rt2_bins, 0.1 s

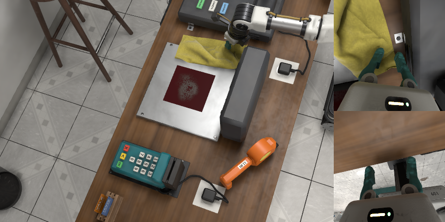R 399 46 58, 1 0 -100, 0 -100 0, 72. L 652 340 32, 21 -8 -97, -47 -88 -3, 24. Camera 437 1037 1256, 26 -29 -92, -92 -36 -14

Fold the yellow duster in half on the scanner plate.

0 128 128 128 128 128 128 0 126 131 127 131 129 124 148
